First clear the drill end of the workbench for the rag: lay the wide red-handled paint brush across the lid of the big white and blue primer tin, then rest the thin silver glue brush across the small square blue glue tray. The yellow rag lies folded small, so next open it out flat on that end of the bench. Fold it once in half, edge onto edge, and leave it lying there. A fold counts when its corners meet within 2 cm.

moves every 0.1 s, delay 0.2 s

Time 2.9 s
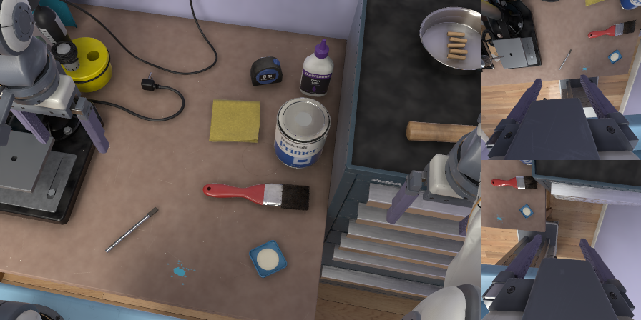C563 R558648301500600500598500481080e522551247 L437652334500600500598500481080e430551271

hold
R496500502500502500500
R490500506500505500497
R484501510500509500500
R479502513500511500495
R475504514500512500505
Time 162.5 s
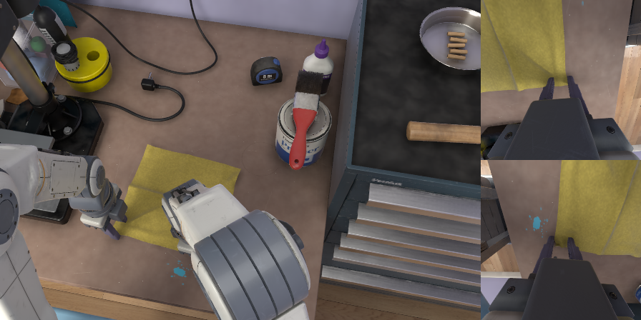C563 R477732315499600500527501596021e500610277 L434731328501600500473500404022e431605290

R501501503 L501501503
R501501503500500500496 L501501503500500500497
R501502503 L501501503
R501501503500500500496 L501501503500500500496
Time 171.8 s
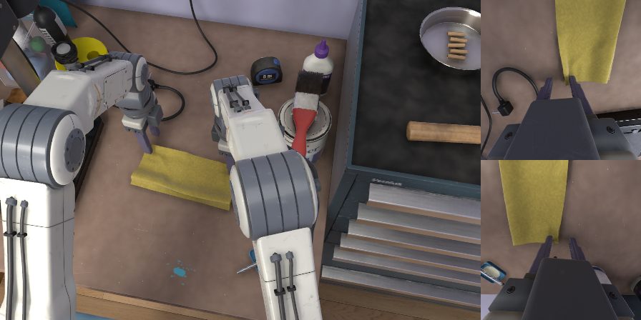C563 R494730364499600500528501596035e507627303 L448730377501600500472500404035e438624318

R502504504 L501504505
R501504503 L501504503
L500503502
hold
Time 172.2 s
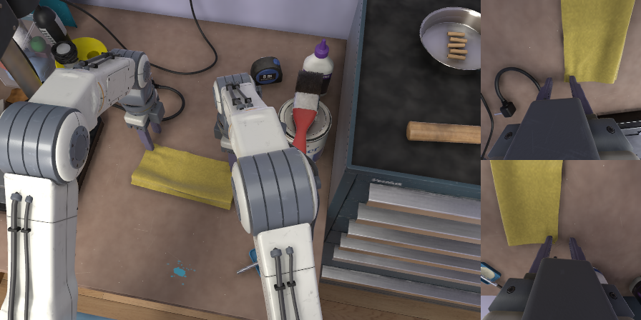C563 R495731365499600500528501596035e507628304 L448731379501600500472500404035e438625320

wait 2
R500498500 L500498500
R500495500 L499495500
R500491500 L499490500
R500487500500500500504 L499487500500500500504
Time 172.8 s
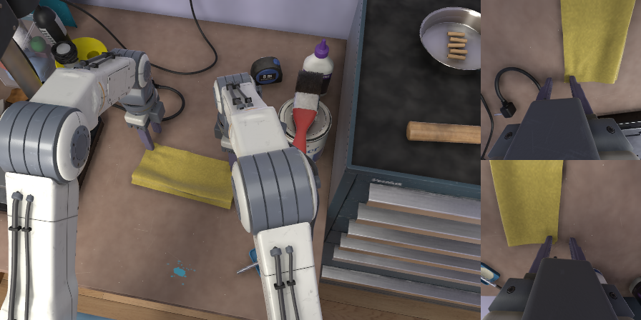C563 R495731365499600499528501596035e507628304 L448731380501600500472500404035e438626320

R500484500 L500484500
R499482500500500500508 L500482500500500500512
R498480499 L500480499
R497479497500500500514 L500479497500500500525
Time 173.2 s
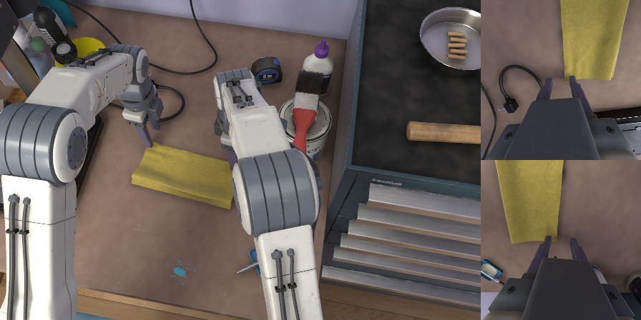C563 R495727365499600500528501596046e508626303 L448727380501600500472500404035e438624318

R496478496 L500479495
R495478495500500500507 L499479494500500500508
R495479494 L499479492
R495480492500500500507 L498480491500500500506
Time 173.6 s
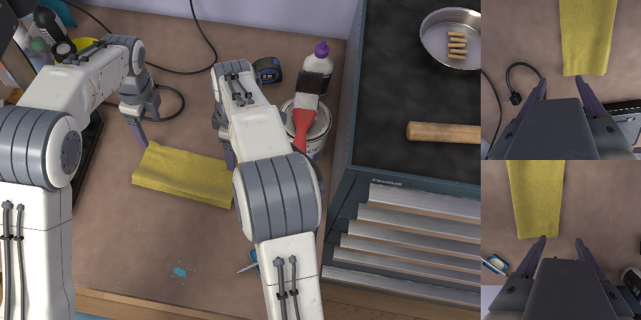C563 R494719365499600500528500596067e508623300 L448720379501600500472500404067e437620315

R495482490 L498481490
R495484489500500500504 L497483490500500500504
R495486489 L498485489
R495487490 L498488488
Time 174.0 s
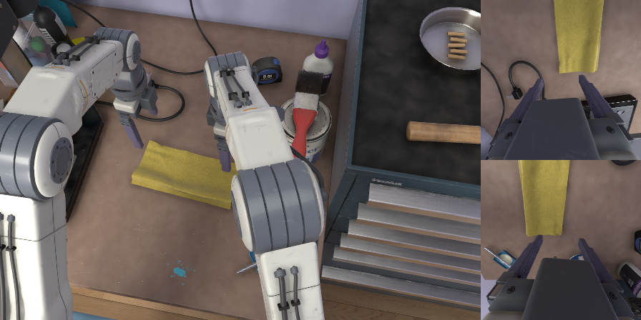C563 R492713362499600500528500596078e507620295 L447713376501600500472500404078e437616310

R496490490 L499490489
R496492492 L499492492
R498495495 L499495495
hold
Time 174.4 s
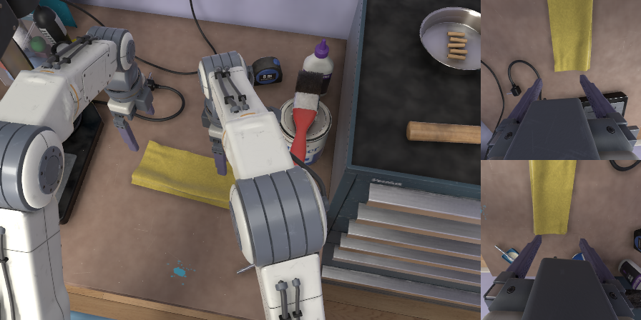C563 R491709358500600500528500596078e507617292 L446709372501600500472501404078e436614306

R500499499
hold
hold
R499496497 L500497497
R499492494 L500494494
